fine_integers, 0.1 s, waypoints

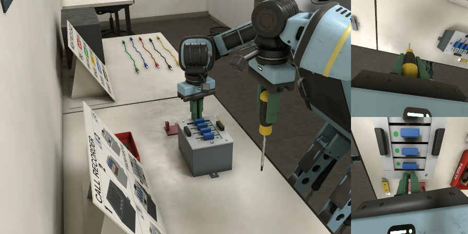R 478 -65 117, 0 1 -100, 97 24 0, 8. L 435 313 312, -1 0 -100, 1 -100 0, 29. Base. Camera 794 965 702, -20 -85 -48, -97 25 -4
47793,-6513,11721,-19320,-24697,-99,781,43547,31289,31226,31411,159,-83,2875,0,0,0

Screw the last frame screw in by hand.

47794,-6494,11726,-19137,-24812,-102,1481,43543,31281,31252,31441,254,0,0,-63,38,-1
